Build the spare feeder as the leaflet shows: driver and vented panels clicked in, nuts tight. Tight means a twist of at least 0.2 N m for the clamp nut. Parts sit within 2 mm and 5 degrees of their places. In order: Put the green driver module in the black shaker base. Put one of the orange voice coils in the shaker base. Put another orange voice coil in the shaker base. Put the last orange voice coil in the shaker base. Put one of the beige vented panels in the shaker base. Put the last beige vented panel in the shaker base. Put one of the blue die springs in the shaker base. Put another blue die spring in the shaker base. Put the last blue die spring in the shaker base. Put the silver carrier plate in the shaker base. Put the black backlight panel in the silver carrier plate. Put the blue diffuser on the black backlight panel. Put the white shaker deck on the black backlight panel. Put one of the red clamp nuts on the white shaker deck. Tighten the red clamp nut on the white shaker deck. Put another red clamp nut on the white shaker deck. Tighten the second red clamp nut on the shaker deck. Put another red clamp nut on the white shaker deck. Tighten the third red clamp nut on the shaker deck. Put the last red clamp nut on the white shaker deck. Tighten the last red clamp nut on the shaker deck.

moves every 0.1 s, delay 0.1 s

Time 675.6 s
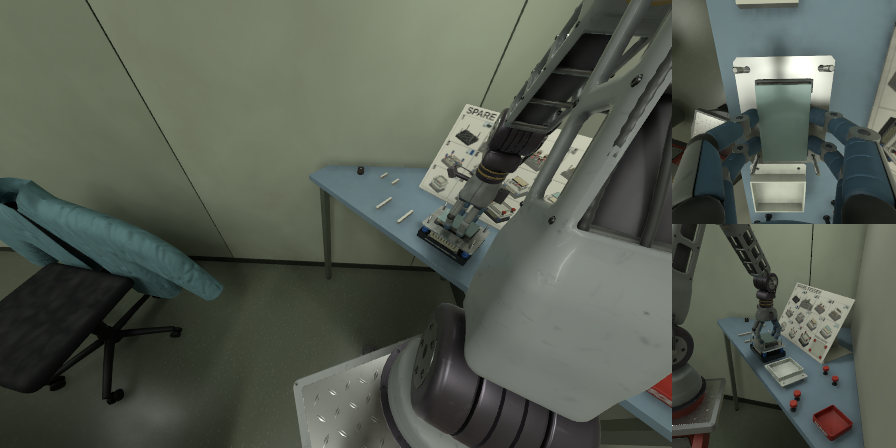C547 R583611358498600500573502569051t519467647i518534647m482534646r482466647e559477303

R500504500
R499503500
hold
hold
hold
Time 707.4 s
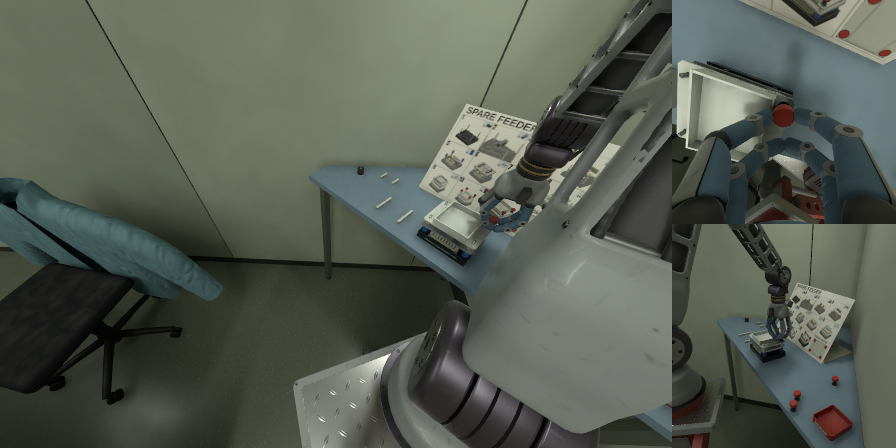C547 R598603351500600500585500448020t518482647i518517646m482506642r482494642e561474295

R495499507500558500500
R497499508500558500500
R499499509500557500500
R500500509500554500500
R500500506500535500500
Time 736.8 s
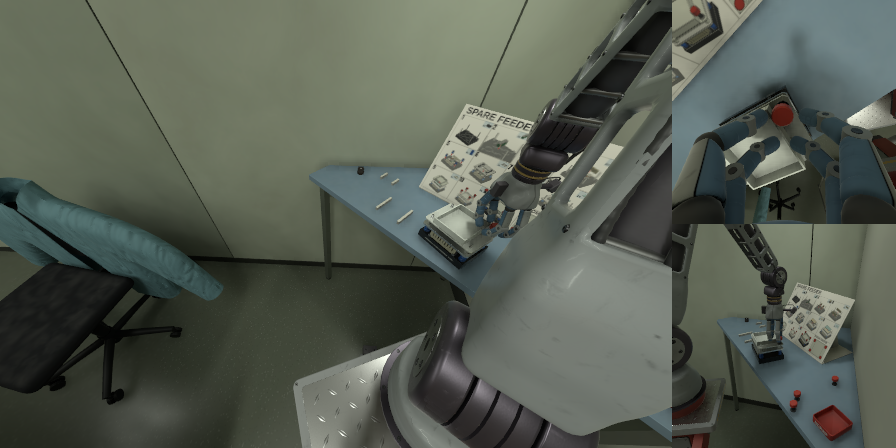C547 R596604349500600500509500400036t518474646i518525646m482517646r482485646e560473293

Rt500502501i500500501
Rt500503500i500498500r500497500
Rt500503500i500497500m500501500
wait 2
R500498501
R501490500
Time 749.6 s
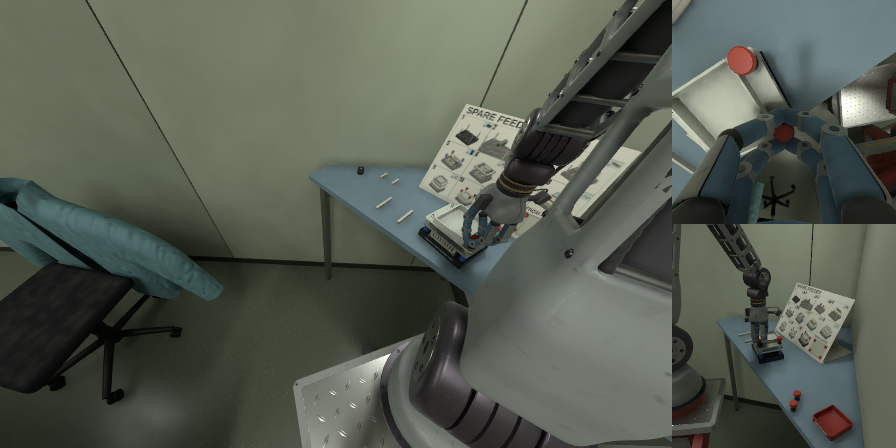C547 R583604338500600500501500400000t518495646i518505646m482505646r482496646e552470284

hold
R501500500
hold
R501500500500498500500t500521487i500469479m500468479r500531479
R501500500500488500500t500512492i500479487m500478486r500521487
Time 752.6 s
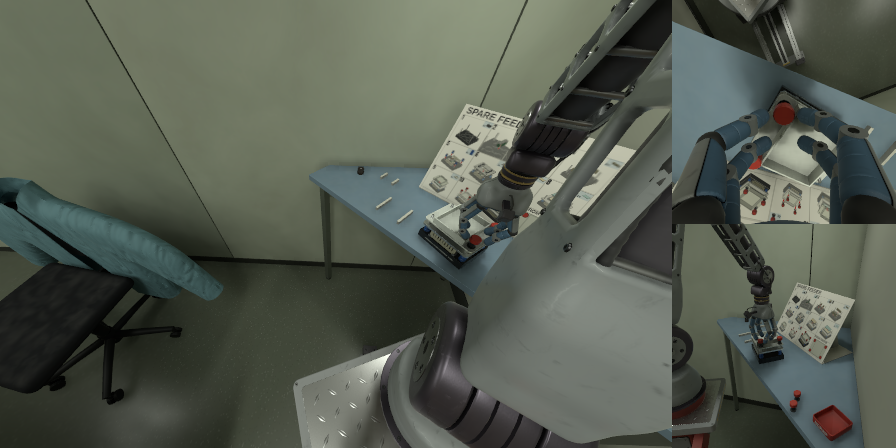C547 R584602342500600500405500532031t518477646i518523647m482524647r482477647e553470286

R491501499500444500500
R490501497500444500500
R491502496500445500500
R493502496500448500500
R496502497500467500500
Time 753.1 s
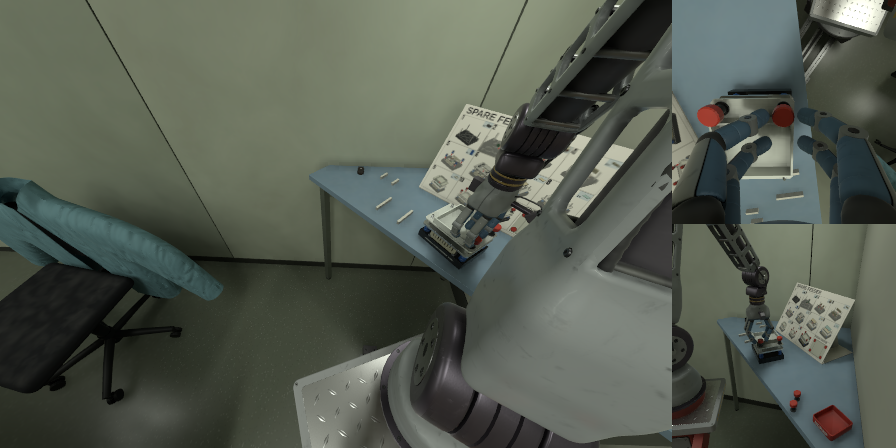C547 R580603341500600500423500437031t518477646i518523647m482524647r482477647e552470286

R499501498500487500500
R500500500
hold
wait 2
R501499500t500503500i500496500m500496500r500504500
Rt500506500i500494500m500495500r500505500
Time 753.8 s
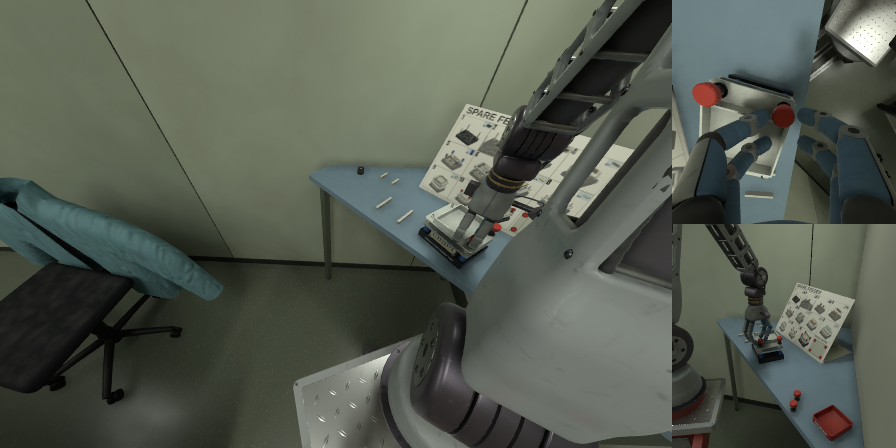C547 R579604341500600500437500422031t518477646i518523647m482524647r482477647e551470285

R501499500t500504500m500494500r500506500
Rt500504501i500498500m500494500r500506500
Rt500500501i500498499m500497500r500502500
R500500501500504500500t500504498i500491497m500494497r500506497
R503500503500523500500t500508496i500485494m500489495r500511495
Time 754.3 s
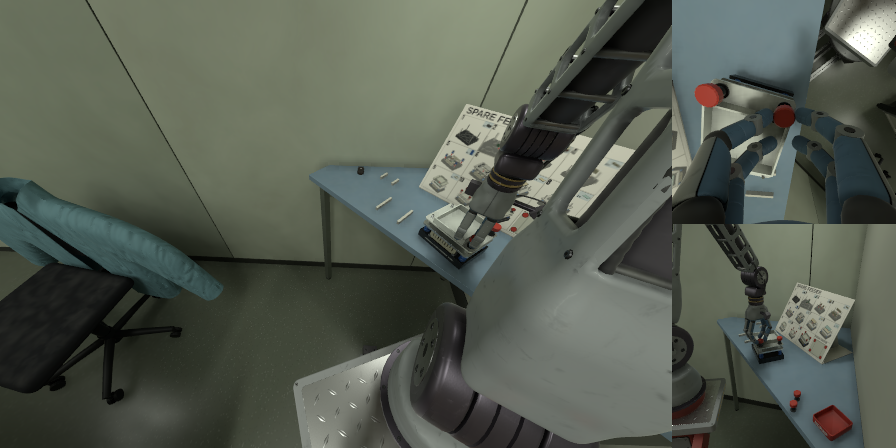C547 R579603341500600500437500422023t518481647i518520647m482516647r482484647e551470285

R506499505500544500500t500511495i500481493m500486494r500514494
R509499504500555500500m500490496
R511498503500558500500t500511496i500481493m500494498
R510498501500558499500
R509499500500557499500
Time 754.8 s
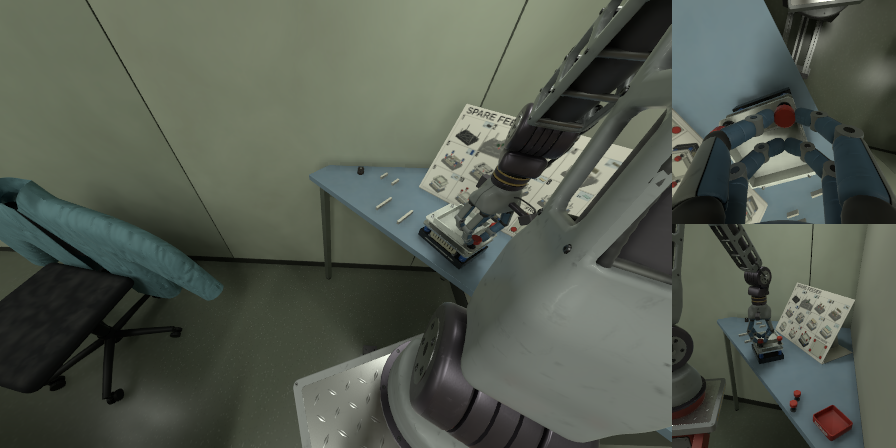C547 R582603342499600500401499485020t518483646i518519647m482506642r482494642e553470287

R509498497500557500500
R508498496500558500500
R507499494500558499500
R505499493500557499500
R504499492500557500500
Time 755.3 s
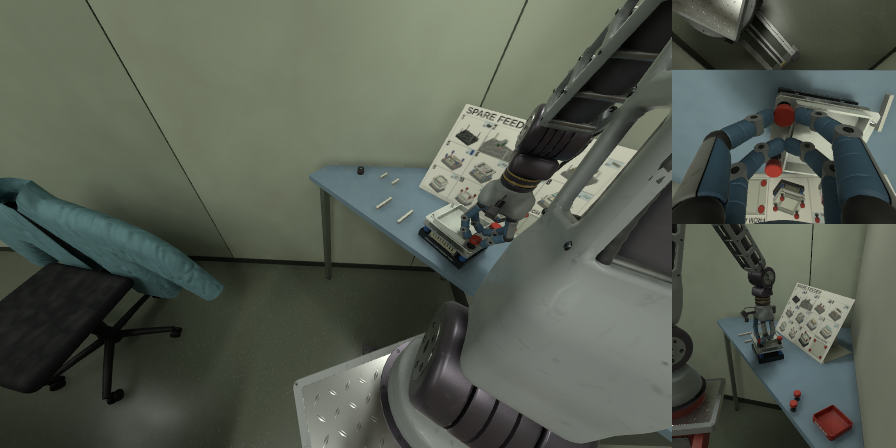C547 R586603341500600500437500578019t518483646i518518647m482506643r482494642e554470286

R503500492500557500500
R501500491500557500500
R499499491500558500500
R497500492500558500500
R495500493500557500500
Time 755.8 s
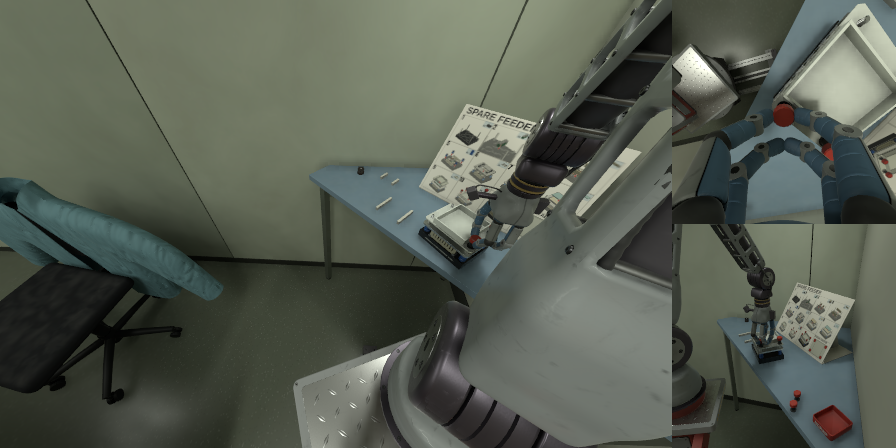C547 R587603336500600500536500593019t518483646i518518647m482506643r482494642e554470283

R494500495500557500500
R493500496500558500500
R492500498500558500500
R492499499500557500500
R492499501500557500500
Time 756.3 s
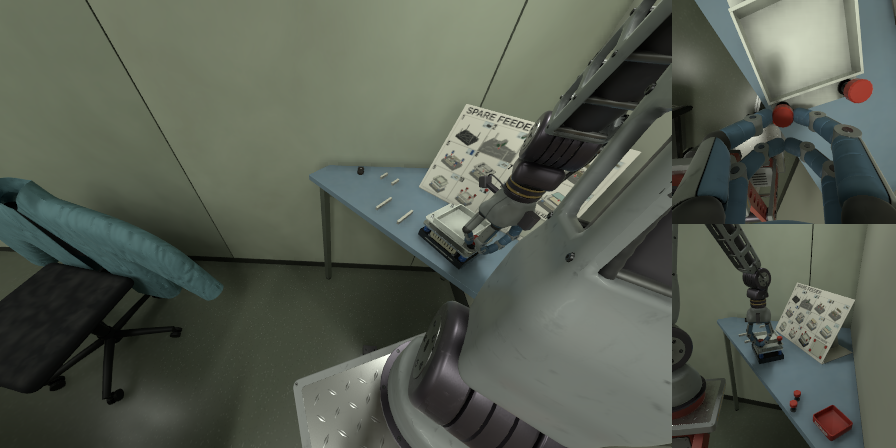C547 R583603334500600500599500516019t518482646i518517647m482506643r482494642e552469281

R492499503500558500500
R493499505500558499500
R494500506500557499500
R496499508501557500500
R498499508501558500500
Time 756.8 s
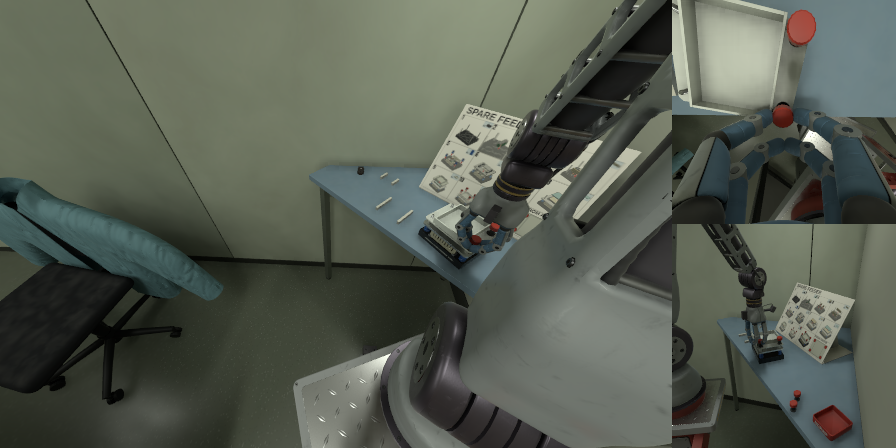C547 R579603335500600499564499423019t518482646i518517647m482506643r482494642e550469281

R500499509500558500500
R501499508500553500500
R501500505500534499500
R501500502500513499500
hold
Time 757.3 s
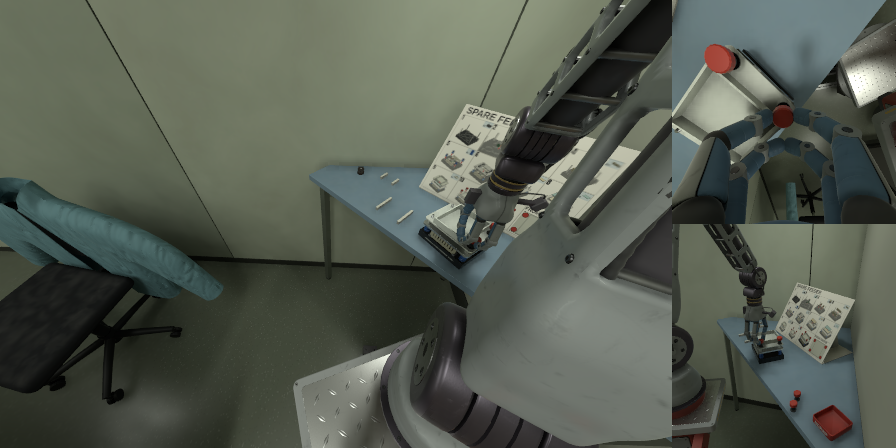C547 R579603339500600500478500402019t518482646i518517647m482506643r482494642e551469283

R501499500500500500500i499484493
R501499500500499500500t501510497i500487496m500496499r500504499
R501500500500496500500t500503499i500496499m500499500r500501500
R501500499500489500500t500499500i500500499m500501500r500500499
R500500495500471500500i500500499r500499500
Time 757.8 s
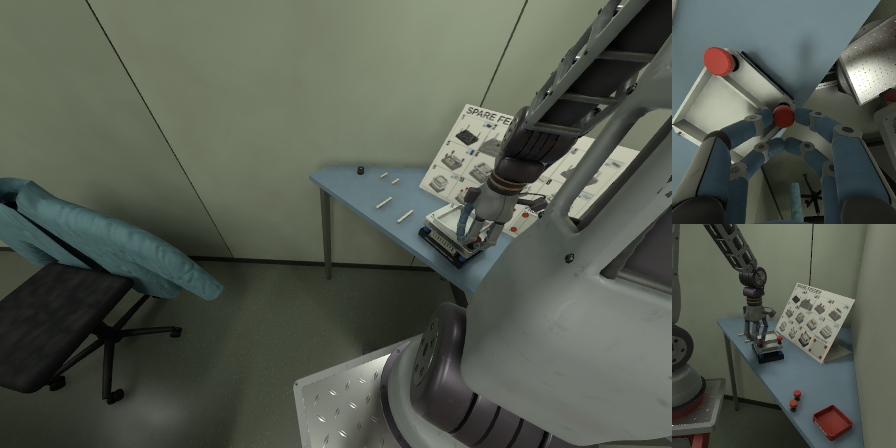C547 R579603339500600500479500402021t518482647i518519647m482507643r482493643e551469283

R500499492500453500500t500499500
R501499491500445500500t500499500i500501500m500501500r500499500
R502499492500443500500t500497500i500503500m500503500r500497500
R504499493500443500500t500494499i500505500m500509501r500491501
R505499494500443500500t500495500m500512503r500488503
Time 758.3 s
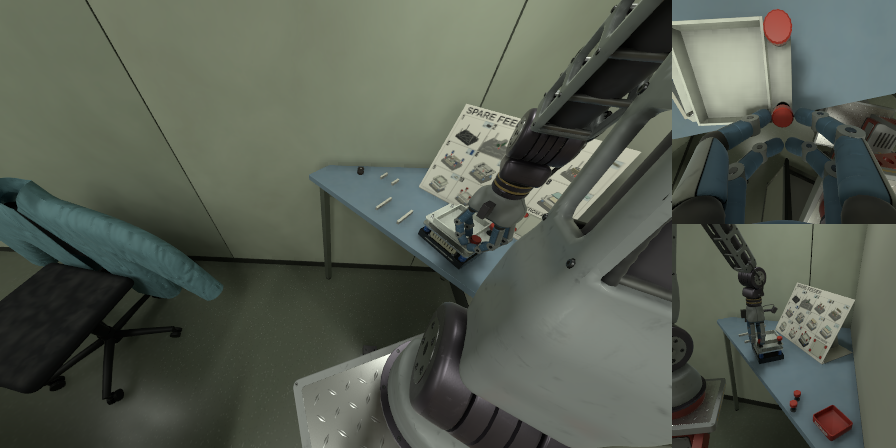C547 R579603335500600500561500421027t518478647i518521647m482509643r482491643e550469281

R507500495500443500500t500499500m500511503r500489503
R508500497500443500500t500502500m500508502r500492502
R508499499500443500500
R508499500500444500500
R508500502500444500500
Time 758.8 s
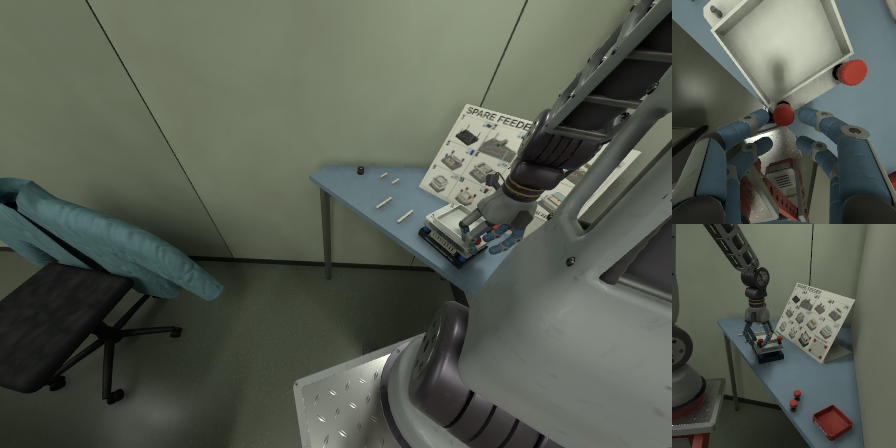C547 R583602334500600500599500512032t518476646i518524647m482522646r482478646e551469280

R508500504500443500500r500499501
R508500506500443500500
R507500507500443500500
R505500508500443500500
R504500508500443500500
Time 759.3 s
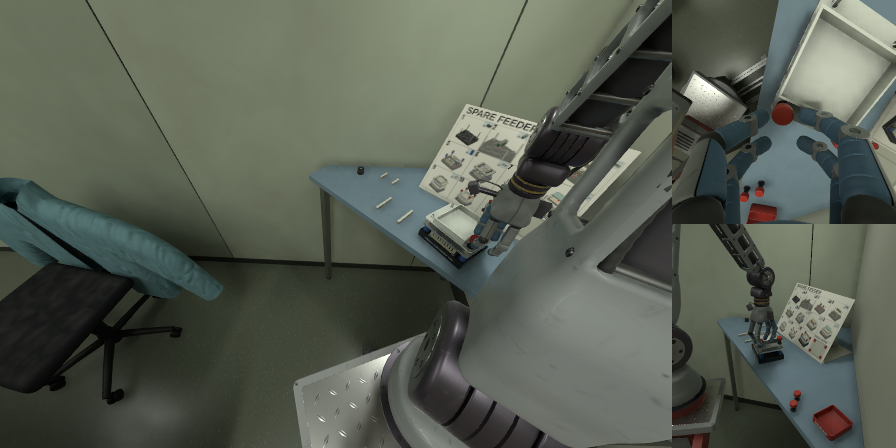C547 R587602336500600500540500592032t518477646i518524647m482523646r482477647e553469283

R502500508500444500500
R500500508500444499500
R497500509500443499500
R495500508500443500500
R494500507500443501500
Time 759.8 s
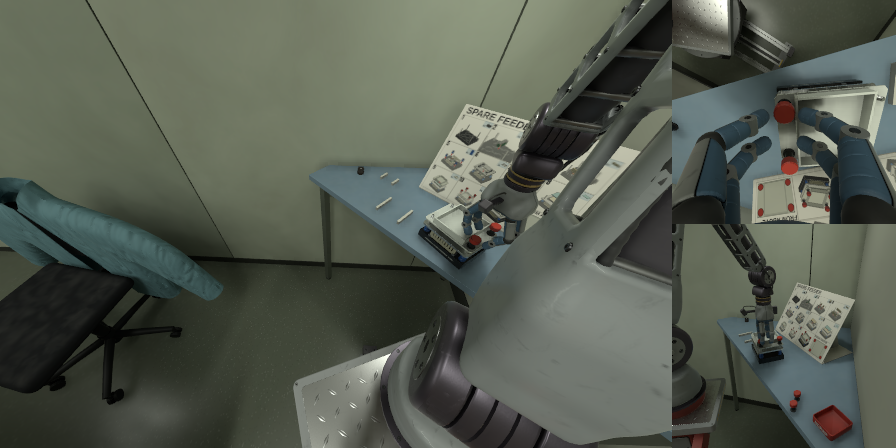C547 R587602341501600500442500582032t518477646i518524647m482523646r482477647e554470285

R493500505500444500500
R492501504500444500500
R491501502500443500500
R491501500500443500500
R491501498500444500500
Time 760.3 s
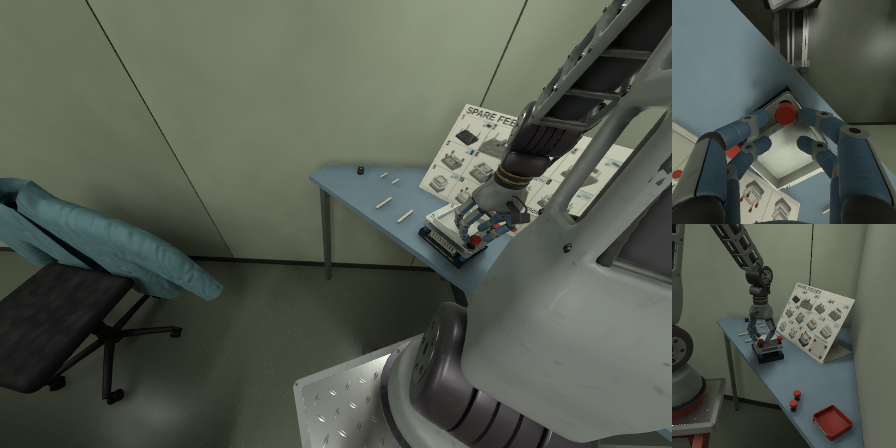C547 R583603343500600500400500492032t518477646i518524647m482523646r482477647e553470286

R492502496500444500500
R493503496500447500500
R496502497500466500500
R499500499500487500500
hold
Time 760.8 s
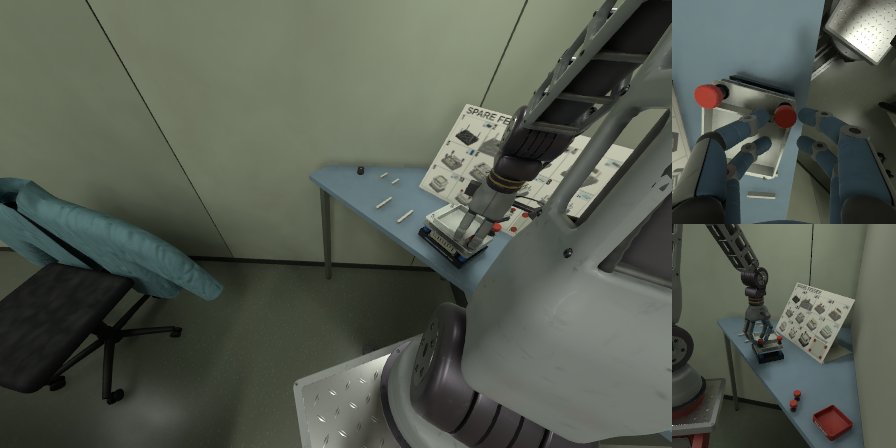C547 R580604341500600500437500422032t518477646i518524647m482523646r482477647e552470285

hold
R499500500t500501501i500498500m500499501r500502500
Rt500505501i500495500m500496501r500506500
Rt500505500
Rt500506500i500495500m500494500r500506500
Rt500506500i500499500m500494500r500505500
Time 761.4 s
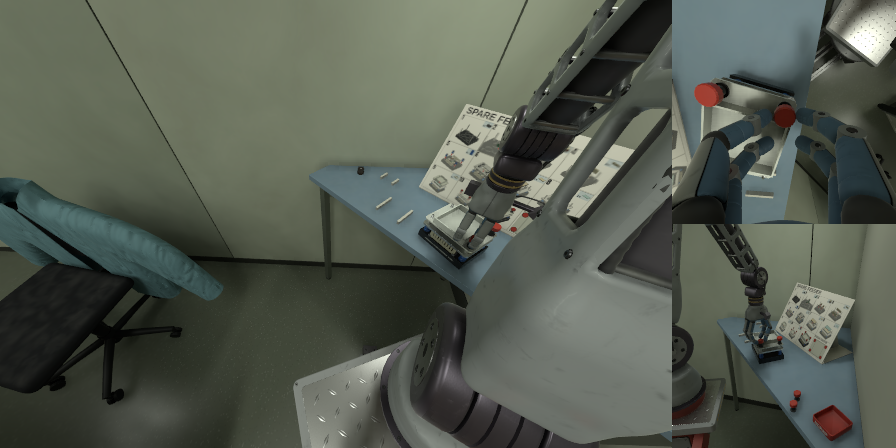C547 R579604341500600500437500422024t518480647i518521647m482520647r482481647e551470285

R501500500500504500500t500504498i500494498m500494498r500505498
R503500501500523500500t500508496i500487495m500490495r500510495
R505500503500544500500t501511495i500482493m500487494r500513494
R507499503500555500500
R508499502500557500500t501513496i500483494m500493498r500507498
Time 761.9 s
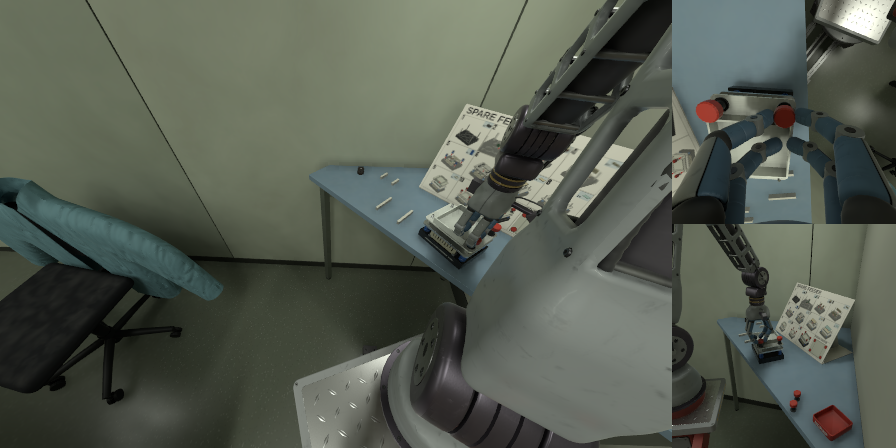C547 R580604342500600500416500446020t518483646i518519646m482508643r482492643e552470286

R509499500500557500500t500513495
R509499499500558500500
R508499498500558500500t500512495
R507499496500557500500
R506500494500557500500
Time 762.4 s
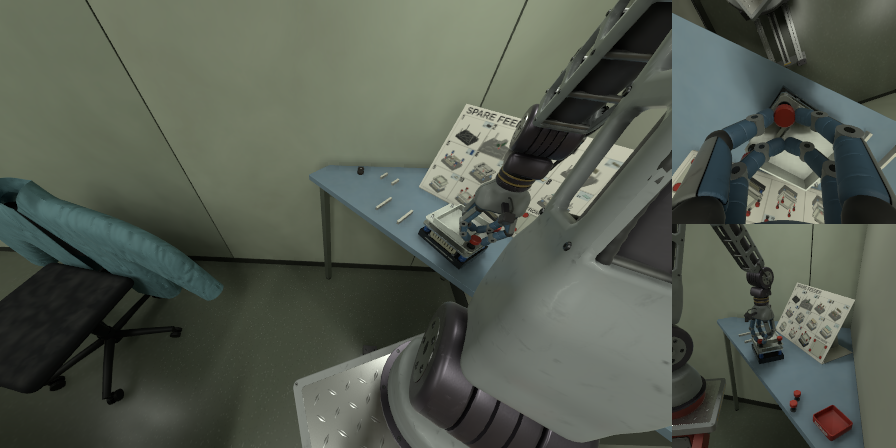C547 R585604342500600500411500546019t518483647i518519646m482506643r482494643e554470287

R505500493500558500500
R503499493500558500500
R502499492500557500500
R500500491500557500500
R497500492500558500500
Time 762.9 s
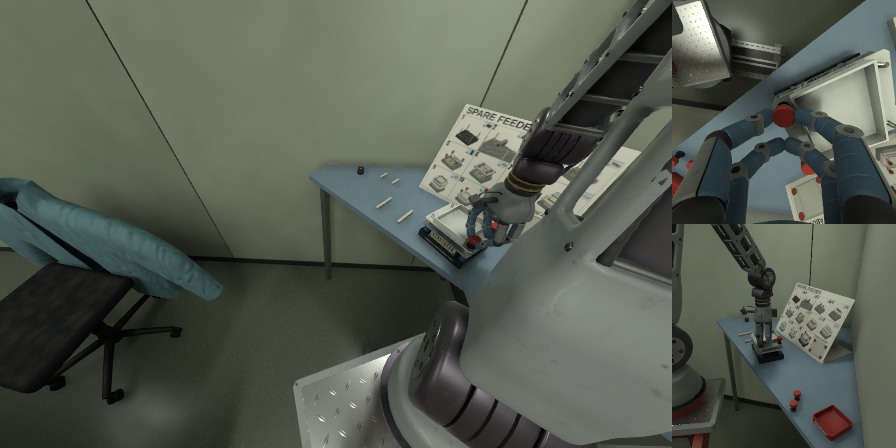C547 R587604338500600500494500600019t518483647i518518646m482506643r482494643e554470285

R496500493500558500500
R495500494500557500500
R494500495501557500500
R493499496501558500500
R492499498500558500500
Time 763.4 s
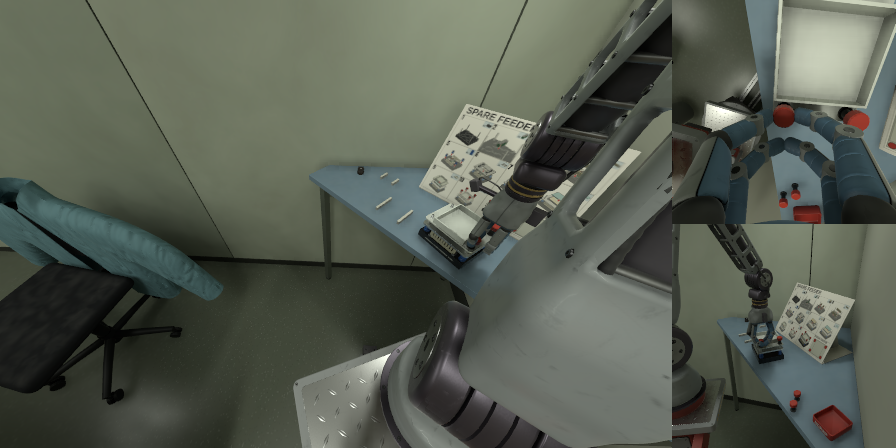C547 R585604334500600500583500555019t518483647i518518646m482506643r482494643e552469282

R491500500500557500500
R491500502500557500500
R491499503500558500500
R492499505500558500500
R494499507500557500500
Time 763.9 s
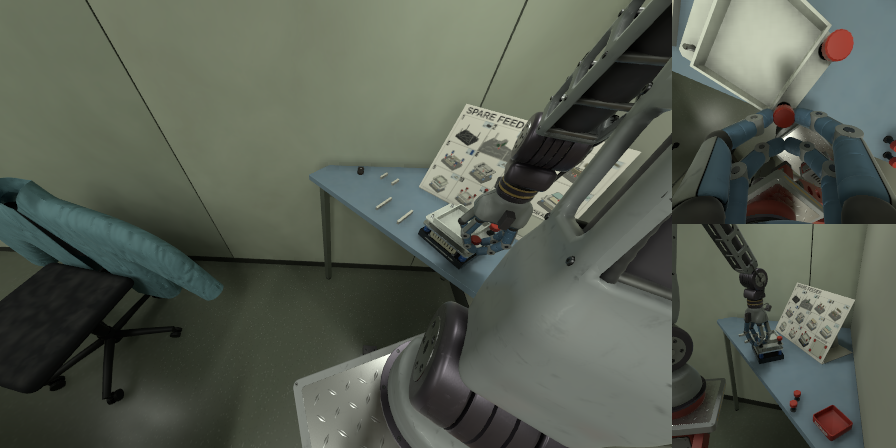C547 R580604334500600500590500455019t518483647i518518646m482506643r482494643e551469281

R496500508500557500500
R497500508501558500500
R498499508501558500500
R500499508500554500500
R500499505500534500500
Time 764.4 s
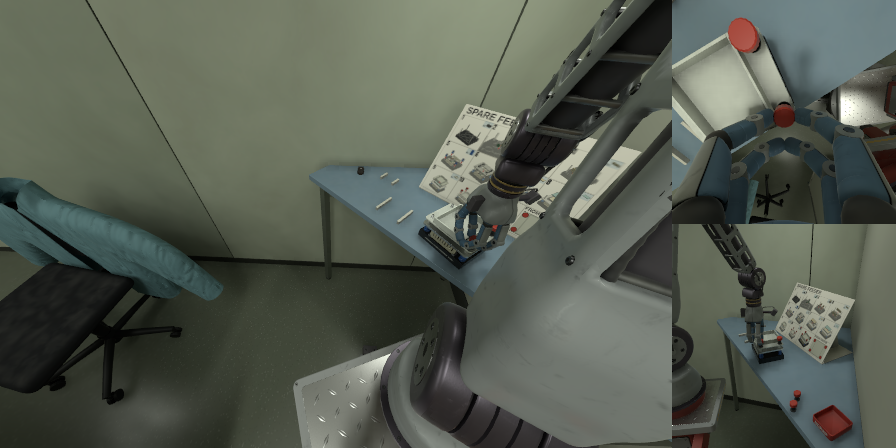C547 R578604338500600500506500400019t518483647i518518647m482506643r482494643e550469283

R500499501500513500500
hold
hold
R499499499500496500500t500510497i501487496m500496498r500504498
R499499498500489500500t500503499i500496499m500499499r500501499
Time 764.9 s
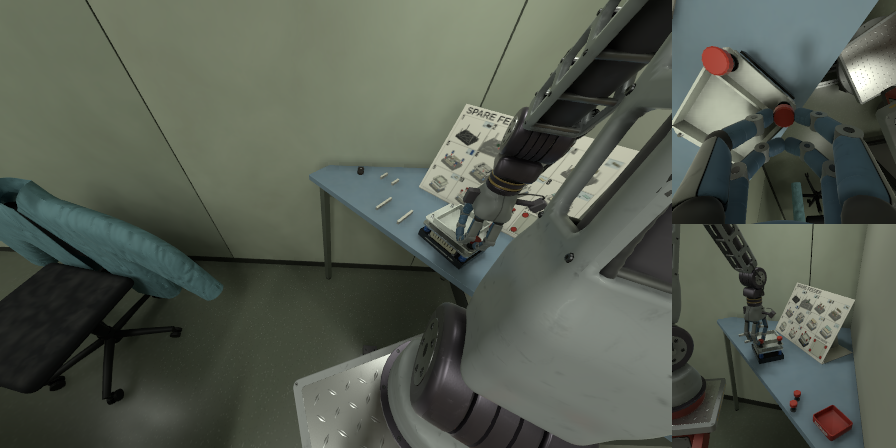C547 R578604339500600500476500403019t518483647i518518647m482506643r482494643e551469284

R500499495500471499500t500499500i500501500m500501500r500499500
R501498492500454499500
R502498491500446500500m500501500r500499500
R503498491500444500500t500500499i500501500m500501500r500499500
R504499492500443500500t500498499i500503500m500503500r500497500
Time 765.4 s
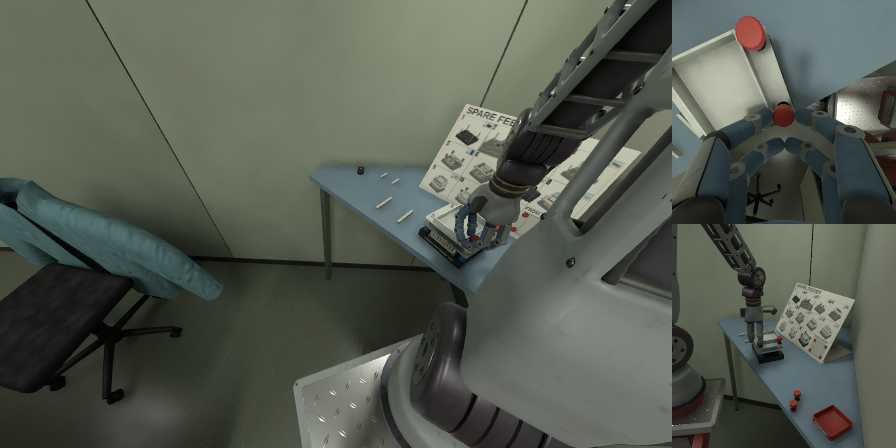C547 R579603336500600500534500406023t519480647i518520647m482508643r482493643e550469281

R505500493500443500500t500494500i500506500m500510502r500490502
R507501496500444500500t500494500i500504500m500512503r500488503
R508501498500444500500t500498500i500502500m500511503r500489503
R508501499500443499500t500501500i500499500r500493502
R509501500500443499500i500499500m500504501r500496501
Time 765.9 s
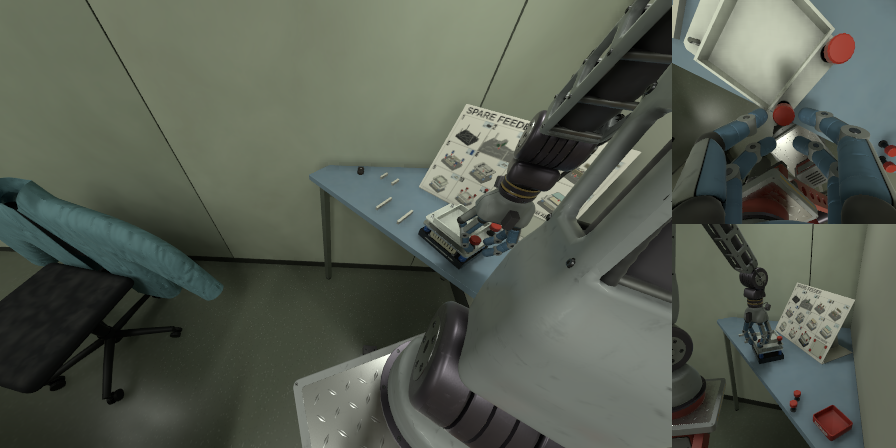C547 R582603334500600500598500481034t519475647i518524647m482519646r482481646e551469280

R509500502500443500500
R508499504499443500500r500498500
R506498506500443500500m500501500
R505499508500444500500
R504499508500444500500
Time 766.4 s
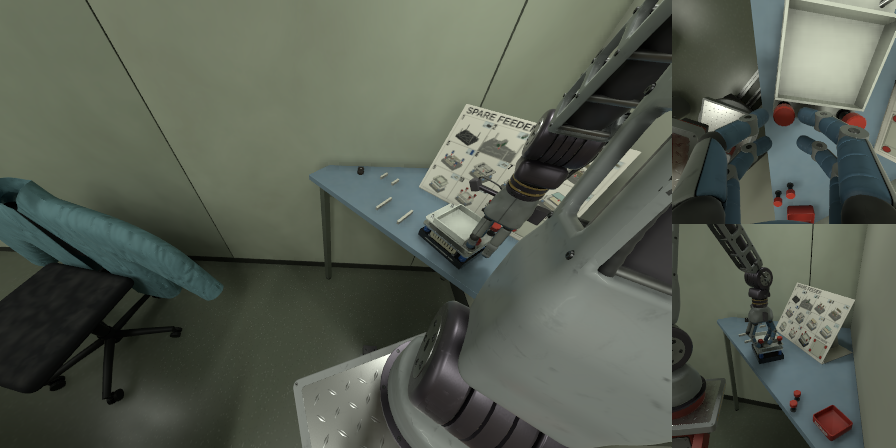C547 R586603335500600500566500575031t519476647i518523647m482523647r482477647e552469282

R503500508500443500500
R502500508500443500500
R500500508500443500500
R498500508500444500500
R496501508500444500500
